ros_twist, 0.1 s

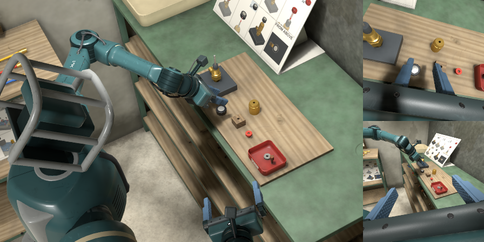R 379 -160 1111, 29 94 -20, 93 -22 30, 110. L 518 289 951, 69 9 -72, 13 -99 0, 39. Base. Camera 131 -912 2277, 14 65 -75, 94 -33 -11

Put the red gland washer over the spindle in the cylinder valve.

right_twist: {linear: {x: 0.000, y: 0.000, z: 0.000}, angular: {x: 0.00, y: 0.00, z: 0.00}}
right_gripper: {position: 0.110}
left_twist: {linear: {x: -0.011, y: -0.208, z: -0.061}, angular: {x: 0.01, y: -0.02, z: -0.23}}
left_gripper: {position: 0.039}
cmd_vel: {linear: {x: 0.000, y: 0.000}, angular: {z: 0.00}}
